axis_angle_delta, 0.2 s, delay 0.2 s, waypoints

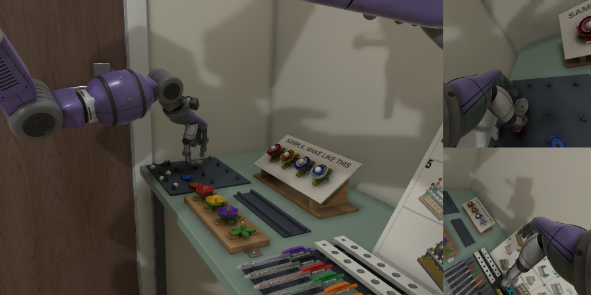R 493 -163 372, 0 0 -100, 95 30 0, 96, tips 15 -12 123, 21 106 124, 4 106 125, -13 107 122. L 549 417 39, 0 0 -100, -88 -48 0, 32, tips 15 -14 124, 15 -79 125, 6 -44 74, -10 -40 66. Base. Camera 83 -458 339, 51 82 -27, 85 -53 1

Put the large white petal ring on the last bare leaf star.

right position: 0.0 0.0 0.0; rotation: 0.12 0.20 0.97 0.2; thumb: 0.0 0.0 0.0
left position: 0.0 0.0 -1.0; rotation: -0.31 0.26 -0.91 0.7; gripper: 3.1; thumb: 0.0 -0.1 0.0; index: 0.0 0.0 0.0; middle: 0.0 0.0 0.0; ring: 0.0 0.0 -0.1
base: -0.1 0.1 0.0
